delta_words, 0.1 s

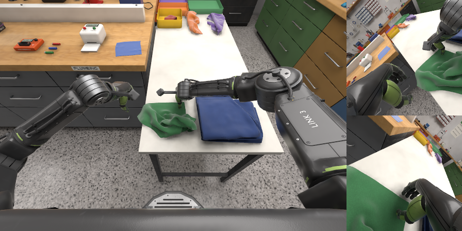R 33 605 506, 0 100 0, -2 0 100, 42, tips 15 19 124, 21 76 125, 4 75 125, -12 77 121, -28 78 109. L -181 464 382, 1 100 5, -12 5 -99, 45, tips 15 -17 124, 21 -77 125, 4 -77 125, -12 -78 122, -28 -80 110. Base. Head 0 55. Camera 627, 0 82 57, 100 0 0

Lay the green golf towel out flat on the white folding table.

R down 2 open 1t500500500i500500500m500500500r500501500l500500500 L right 0 open 1t500500500i500499500m500500500r500500500l500499500 B500500500
